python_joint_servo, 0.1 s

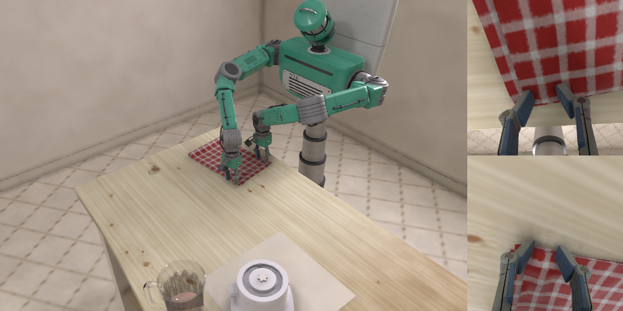R joints 93 -6 59 59 -71 -66 51, 567 25 925, 1 -3 -100, 15 -99 3, 33. L joints 99 3 60 107 -89 -59 109, 361 -8 925, 0 0 -100, 14 -99 0, 34. Torso joints 419. Base. Camera 1409 1129 2040, -50 -64 -58, -78 62 -2
right.servo_j([1.627, -0.110, 1.027, 1.025, -1.238, -1.156, 0.898])
right.gripper.move(0.033)
left.servo_j([1.735, 0.056, 1.049, 1.870, -1.556, -1.035, 1.910])
left.gripper.move(0.034)
torso.move(0.419)
base.move(0.000, 0.000, 0.000)

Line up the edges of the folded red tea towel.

right.servo_j([1.626, -0.106, 1.028, 1.027, -1.238, -1.152, 0.897])
right.gripper.move(0.034)
left.servo_j([1.731, 0.057, 1.047, 1.868, -1.559, -1.030, 1.909])
